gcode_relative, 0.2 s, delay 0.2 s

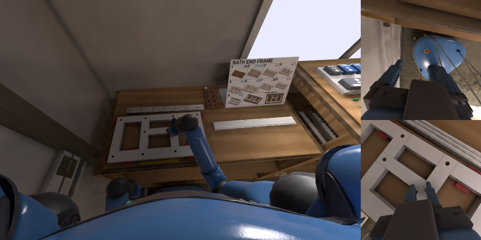R 465 22 875, 40 37 -84, 71 -70 2, 28. L 173 220 744, 0 0 -100, 0 -100 0, 94. Base. Head -4 56. Camera 98 -6 1502, 56 -4 -83, -7 -100 0

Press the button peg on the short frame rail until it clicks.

T1 G91 G1 X5.9 Y-4.4 Z22.5 A0.1 B0.2 C-0.6 S34.2
